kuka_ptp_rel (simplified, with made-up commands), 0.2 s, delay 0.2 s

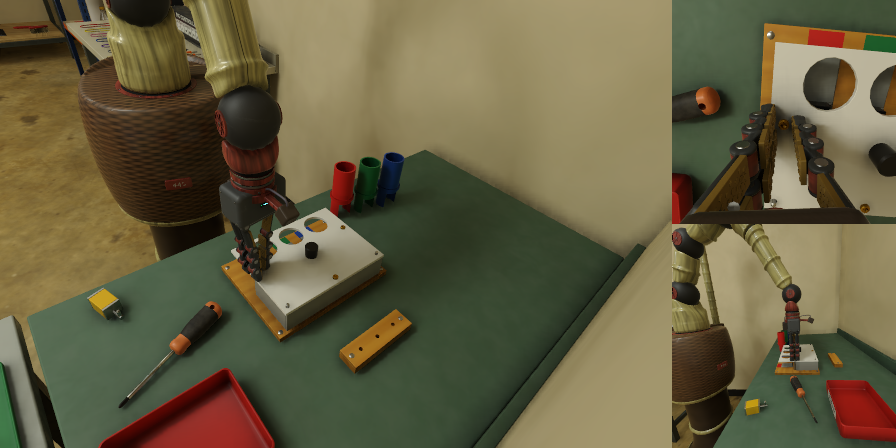R joints -11 24 34 92 0 30 167, 569 105 84, -1 -1 -100, -42 91 0, 15. Torso joints 300. Base. Camera 1033 9 581, -68 36 -64, 40 91 9

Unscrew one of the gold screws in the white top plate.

GRIP(6.3)
